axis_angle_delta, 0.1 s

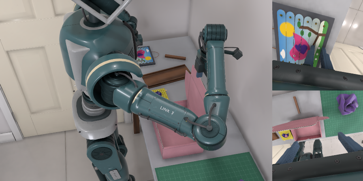R 362 -207 386, 0 0 -100, 0 -100 0, 110. L 250 492 24, 0 0 -100, -100 6 0, 17. Base. Camera -36 -935 1141, 15 71 -69, 97 -23 -3

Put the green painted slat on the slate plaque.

right position: 0.0 0.0 0.0
left position: 0.0 0.0 0.0; rotation: 0.00 0.04 -1.00 0.2; gripper: 2.9
base: 0.0 0.0 0.0
